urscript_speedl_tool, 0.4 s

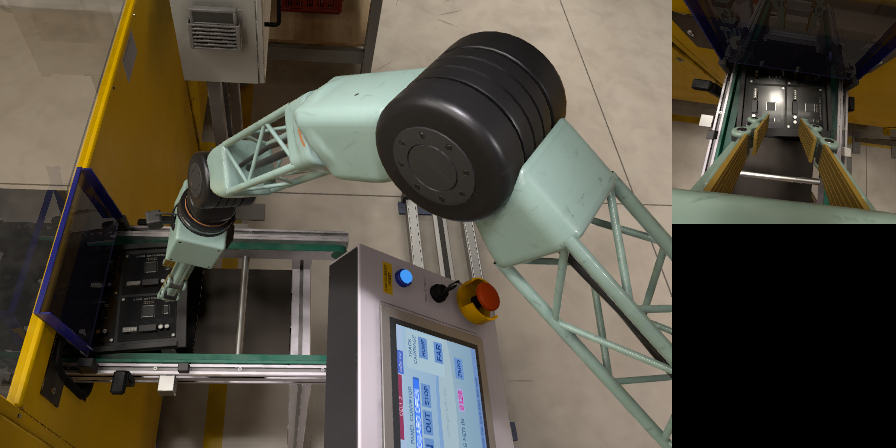R -242 997 521, -37 93 0, -2 0 100, 60. Camera 1171, 7 83 55, 100 -8 0

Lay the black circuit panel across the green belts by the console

speedl(in_tool([0.106, 0.030, 0.069, 0.05, -0.31, -0.16]), a=5)
rq_move(204)
